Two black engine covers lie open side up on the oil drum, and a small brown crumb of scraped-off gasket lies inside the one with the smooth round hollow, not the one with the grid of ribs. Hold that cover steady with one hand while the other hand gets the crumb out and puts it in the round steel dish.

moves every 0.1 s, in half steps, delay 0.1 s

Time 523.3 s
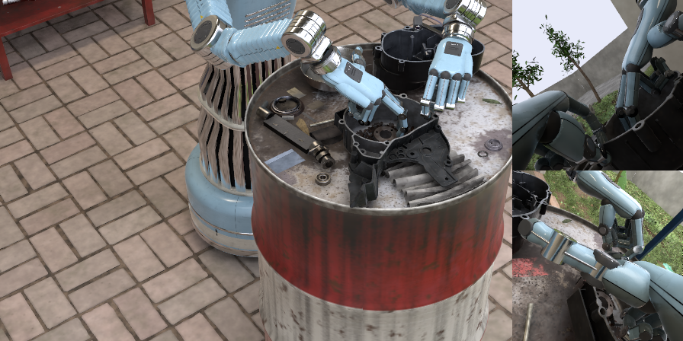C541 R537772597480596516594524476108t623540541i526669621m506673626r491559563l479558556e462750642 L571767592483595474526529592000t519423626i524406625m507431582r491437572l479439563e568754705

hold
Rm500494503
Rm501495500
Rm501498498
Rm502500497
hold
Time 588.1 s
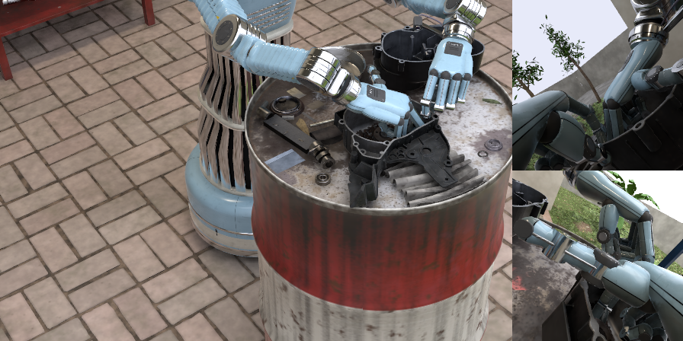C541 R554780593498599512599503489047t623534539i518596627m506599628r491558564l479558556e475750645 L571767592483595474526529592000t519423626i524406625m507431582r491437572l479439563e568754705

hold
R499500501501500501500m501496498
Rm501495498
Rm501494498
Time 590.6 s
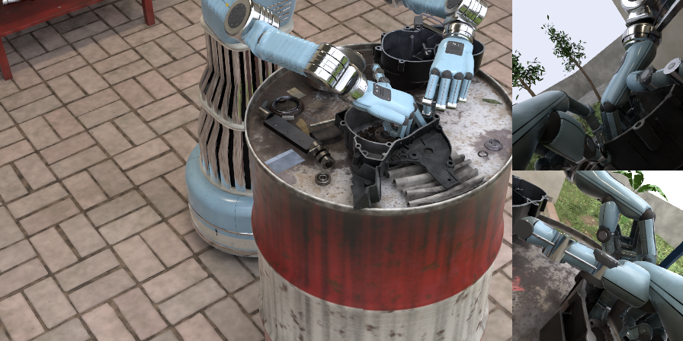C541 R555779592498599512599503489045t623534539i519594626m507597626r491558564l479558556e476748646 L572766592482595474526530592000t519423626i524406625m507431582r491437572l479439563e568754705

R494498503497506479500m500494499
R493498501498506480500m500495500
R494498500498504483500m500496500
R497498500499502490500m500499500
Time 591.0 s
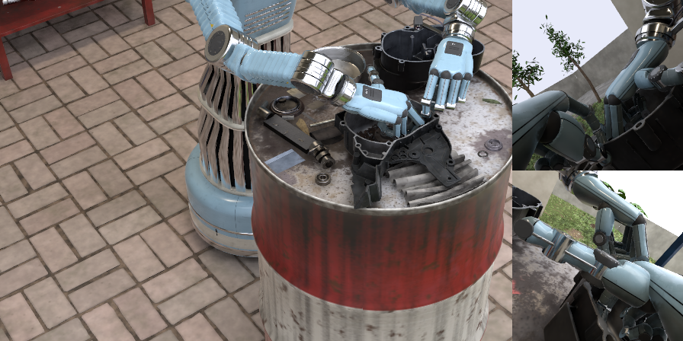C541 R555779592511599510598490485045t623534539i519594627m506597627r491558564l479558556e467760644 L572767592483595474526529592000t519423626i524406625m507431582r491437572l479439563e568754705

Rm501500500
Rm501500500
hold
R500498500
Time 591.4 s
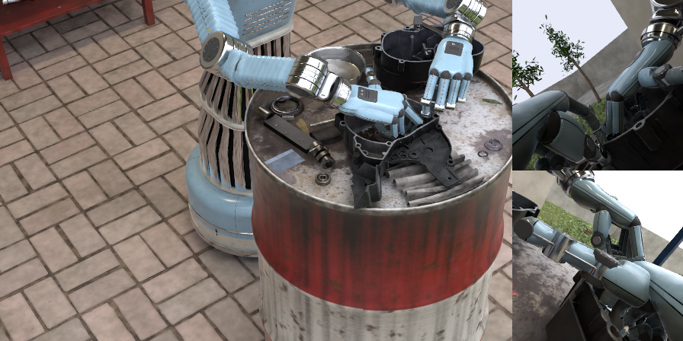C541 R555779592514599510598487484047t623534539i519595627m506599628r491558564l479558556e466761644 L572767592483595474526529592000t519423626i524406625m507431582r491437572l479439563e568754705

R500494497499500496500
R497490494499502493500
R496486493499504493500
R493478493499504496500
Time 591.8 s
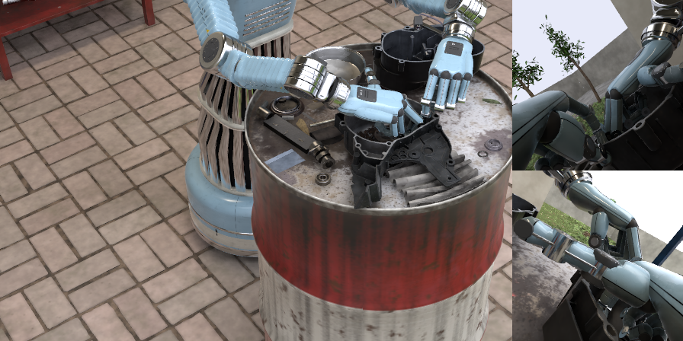C541 R555777591518598509597484484047t623534539i519595627m506599628r491558564l479558556e465761644 L572767592483595474526529592000t519423626i524406625m507431582r491437572l479439563e568754705

R488468495500506503500e485480492
R480458499501510510500
R484454503502512514500
R491456505502514514500
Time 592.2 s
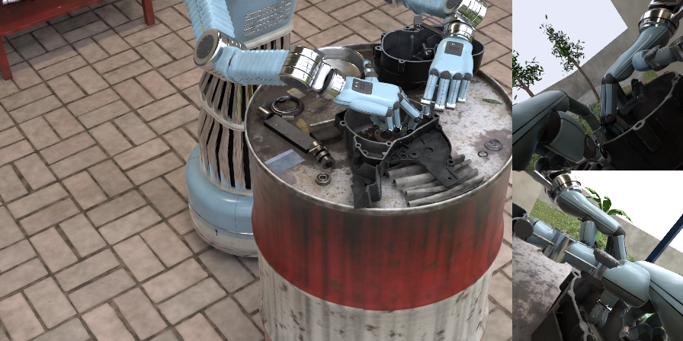C541 R551770590514599508597488478047t623534539i519595627m506599628r491558564l479558556e462756643 L571767592483595475526529592000t519423626i524406625m507431582r491437572l479439563e568754705

R494466505502516511500
R496472504501516510500
R498478504501516510500
R501482504502516509500
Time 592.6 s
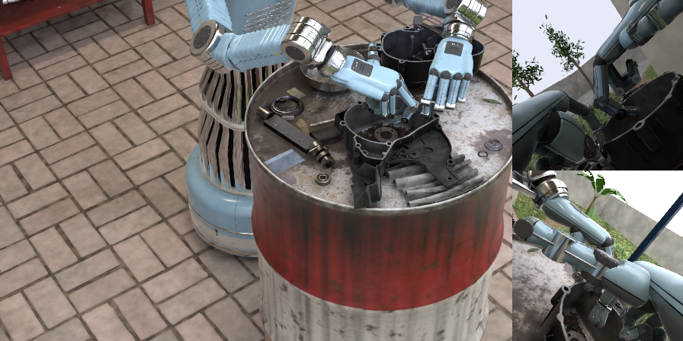C541 R550763591506599508593498464047t623534539i519595627m506599628r491558564l479558556e462751642 L572767592483595474526529592000t519423626i524406625m507431582r491437572l479439563e568754705

R501484504504518510500
R501482504502518511500
R501484504501516510500
R501484504502516509500
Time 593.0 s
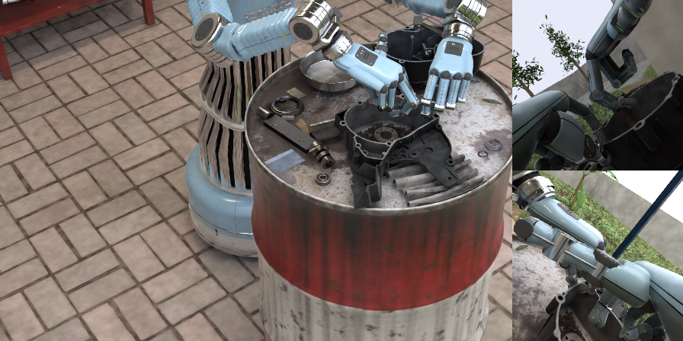C541 R550760592500600510589505454047t623534539i518595627m506599628r491558564l479558556e464747642 L572767592483595474526529592000t519423626i524406625m507431582r491437572l479439563e568754705

R498486504504516510500
R497486506502518509500
R497490506502518509500
R494492505504516510500
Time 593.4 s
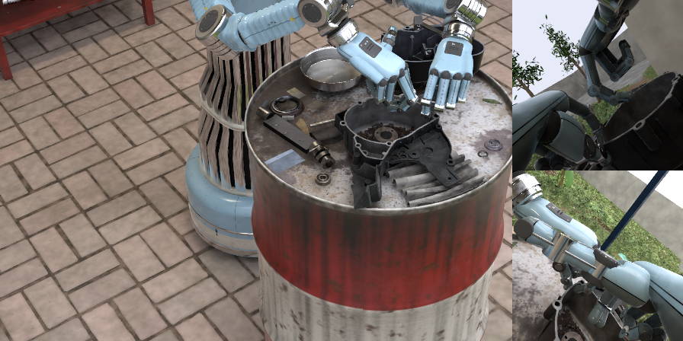C541 R550757593495599513581511443047t623534539i519595627m506599628r491558564l479558556e466743643 L572767592483595474526529592000t519423626i524406625m507431582r491437572l479439563e568754705

R494492505505516509500
R497490506505516509500
R497492506504516510500
R497492506502514509500
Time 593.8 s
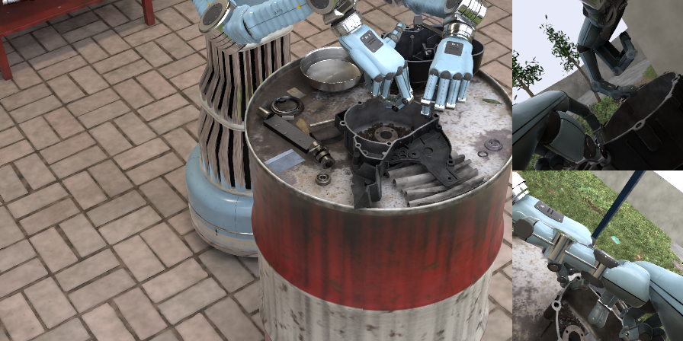C541 R548755594490598517572519434047t623534539i519595627m506599628r491558564l479558556e469739644 L572767592483595474526529592000t519423626i524406625m507431582r491437572l479439563e568754705

hold
hold
hold
hold
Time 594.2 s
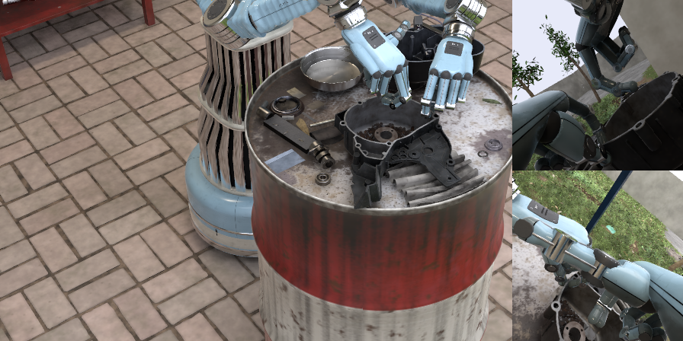C541 R548754594488598519568522430047t623534539i518595627m506599628r491558564l479558556e470738644 L572767592483595474526529592000t519423626i524406625m507431582r491437572l479439563e568754705

Rm500496498
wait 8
R501502499499492496500
R504504496498482491500
R504504496496478490500
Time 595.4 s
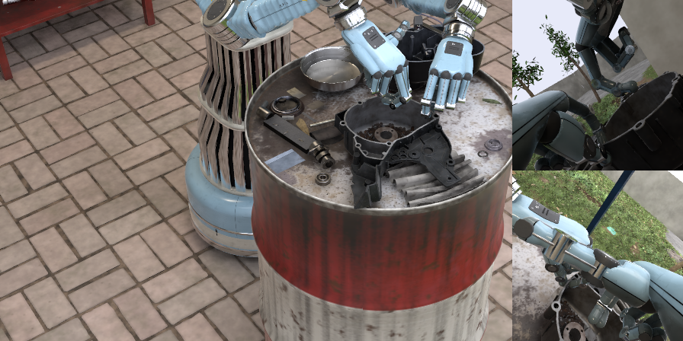C541 R548755594489598518572520433047t623534539i518595627m506598627r491558564l479558556e469739644 L572767592483595474526529592000t519423626i524406625m507431582r491437572l479439563e568754705

R506504495496476490500
R506506495496476490500
R506506495495476488500
R504508496495476488500
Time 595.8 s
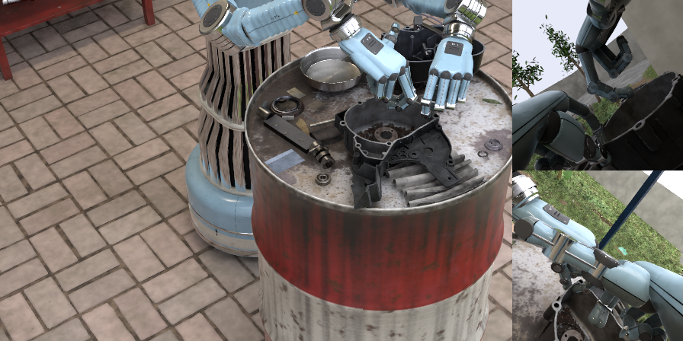C541 R550756592494599513584512447047t623534539i518595627m506598627r491558564l479558556e467743643 L572767592483595474526529592000t519423626i524406625m507431582r491437572l479439563e568754705

R502512496496476487500
R500516497498478486500
R497520497498478486500
R496522496497478484500
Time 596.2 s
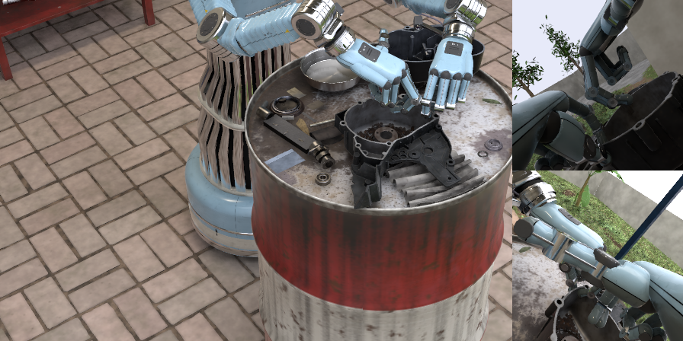C541 R551759591502599510593502463047t623534539i518595627m506598627r491558564l479558556e465748642 L572767592483595474526529592000t519423626i524406625m507431582r491437572l479439563e568754705

R497522497497478484500
R499528496497480484500
R500536497498482483500
R503544497499486484500
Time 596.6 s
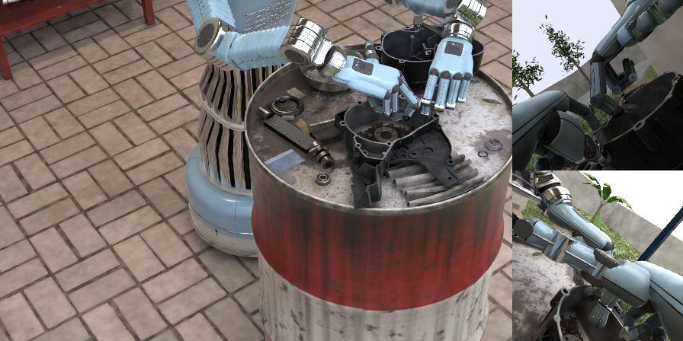C541 R551765590512599508597490479047t623534539i518595627m506598627r491558564l479558556e464754643 L572767592483595474526529592000t519423626i524406625m507431582r491437572l479439563e568754705

R506546497499490487500
R514540498499492493500
R518532500500494497500
R517524504
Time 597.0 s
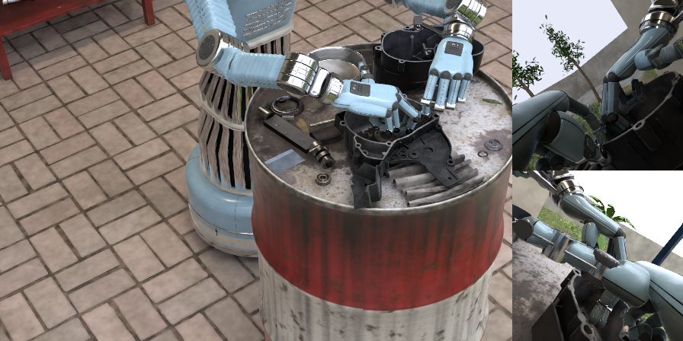C541 R553774590520598509597482487047t623534539i518595627m506598627r491558564l479558556e466759644 L572767592483595474526529592000t519423626i524406625m507431582r491437572l479439563e568754705

R508520506
R504516504
R503510503
R501508501
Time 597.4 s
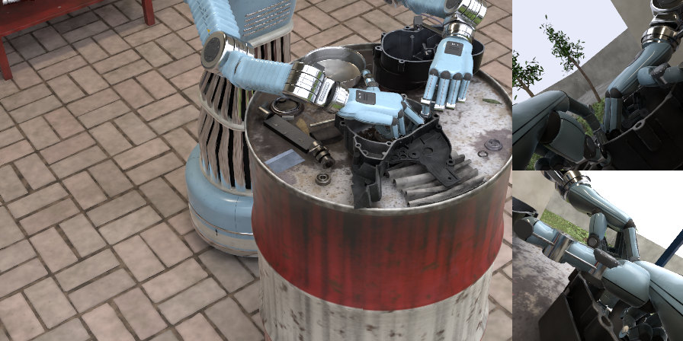C541 R555778590520598509597482487046t623534539i518595627m506598627r491558564l479558556e467761644 L572767592483595474526529592000t519423626i524406625m507431582r491437572l479439563e568754705

R501506501
R501504501
hold
hold
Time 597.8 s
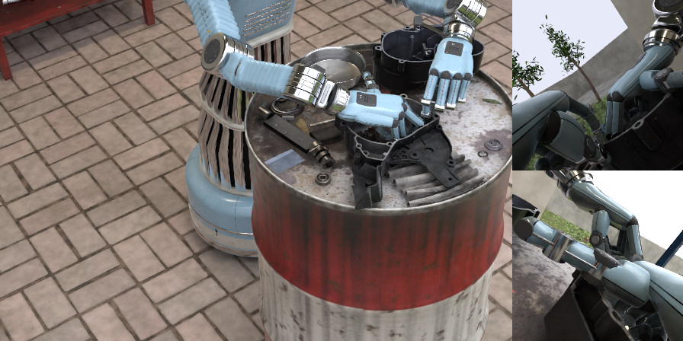C541 R556780591520598509597481487046t623534539i518595627m506598627r491558564l479558556e467762645 L572767592483595474526529592000t519423626i524406625m507431582r491437572l479439563e568754705

hold
R499502501500504503500
R497504500500506506500
R496502501501508504500
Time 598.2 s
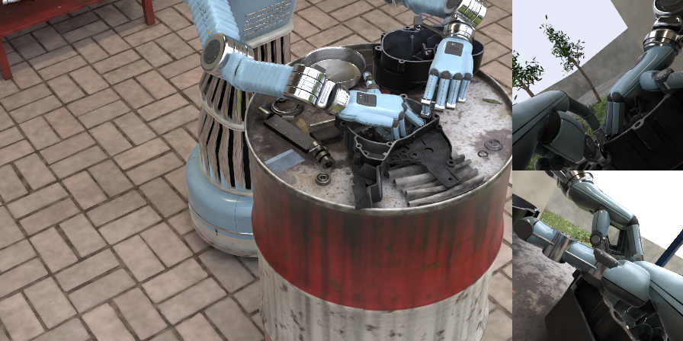C541 R555780591519598509597482485046t623534539i518595627m506598627r491558564l479558556e466762644 L572767592483595474526529592000t519423626i524406625m507431582r491437572l479439563e568754705

R497502503500510503500
R499502501500512503500
R499500501501510501500t500499501e483502499
hold
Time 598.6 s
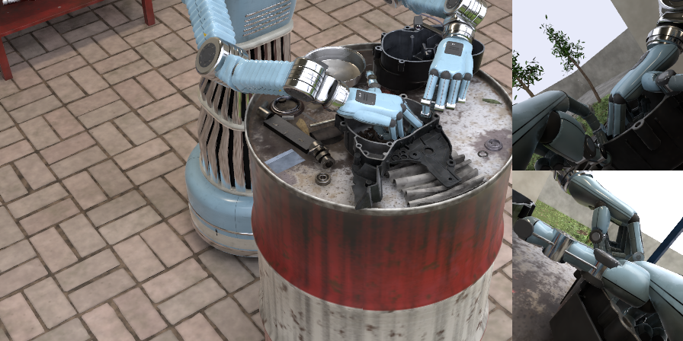C541 R555780591517598507596484479046t623534539i518595627m506598627r491558564l479558556e462764644 L572767592483595474526529592000t519423626i524406625m507431582r491437572l479439563e568754705

hold
Rt500501500
hold
Rt500501499
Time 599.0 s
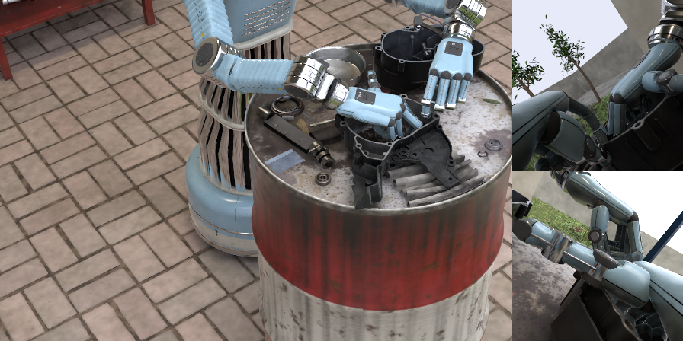C541 R555780591518598507596484478046t623534540i518595627m506598627r491558564l479558556e461764644 L572767592483595474526529592000t519423626i524406625m507431582r491437572l479439563e568754705

Rt500502500
Rt500502500
R499500501500498500500
R499500501500494500500t500501501
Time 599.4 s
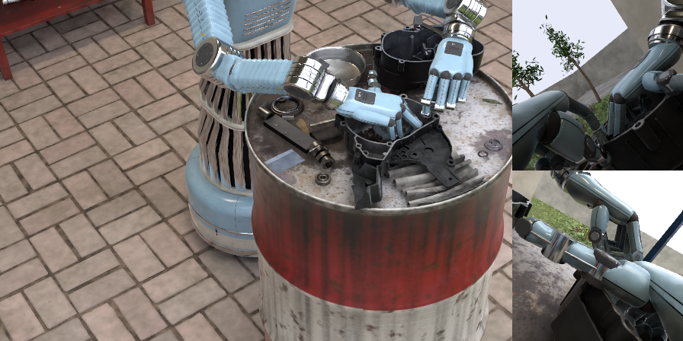C541 R555780591518598507596484478043t623537540i518595627m506598627r491558564l479558556e461764644 L572767592483595474526529592000t519423626i524406625m507431582r491437572l479439563e568754705

R500500503501492499500
R501500504501492499500
R501500504501492499500
R498500504500492500500
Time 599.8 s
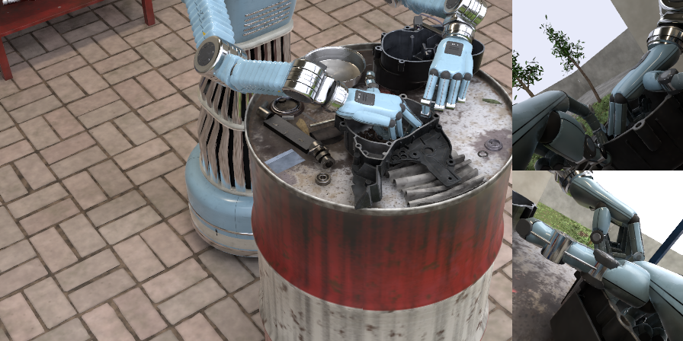C541 R555780592518598508597483483042t623538541i518595627m506598627r491558564l479558556e463763644 L571767592483595474526529592000t519423626i524406625m507431582r491437572l479439563e568754705

R498500504500492500500
R498500504500492500500
R500500503501492499500
R500500503501492499500
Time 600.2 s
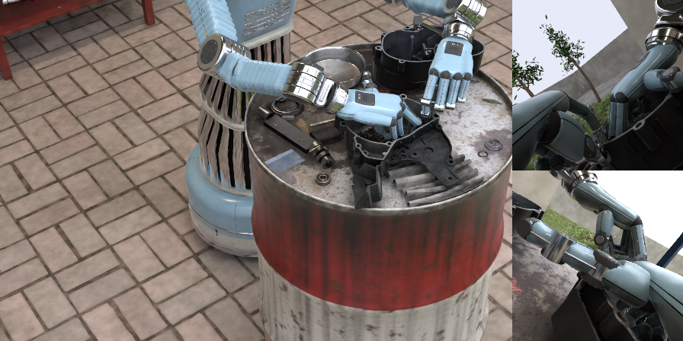C541 R555780592518598510598483489042t623538541i518595627m506598627r491558564l479558556e465761644 L571767592483595474526529592000t519423626i524406625m507431582r491437572l479439563e568754705

hold
hold
hold
R501500501501500507500
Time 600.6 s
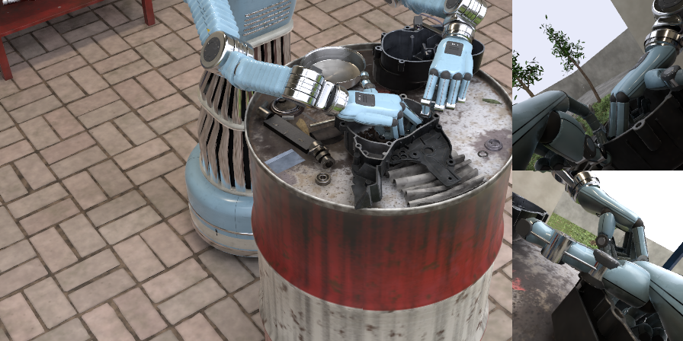C541 R555780593518598511598482492042t623538541i518595627m506598627r491558564l479558556e466760644 L571767592483595474526529592000t519423626i524406625m507431582r491437572l479439563e568754705

R503498500501502516500
R503498500500500518500
R501500499501498516500
R501500499501498516500
